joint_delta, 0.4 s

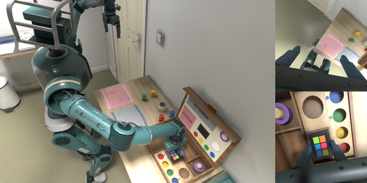R joints 95 56 -123 76 -88 64 -79, 505 -450 49, 2 -13 -99, -99 -16 0, 49. L joints 146 59 -110 111 -54 106 -98, 342 269 412, 1 0 -100, 50 -87 0, 110. Torso joints 406. Base. Camera 193 -824 944, 20 69 -70, 96 -28 0

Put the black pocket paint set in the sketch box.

R505500499504496506505515
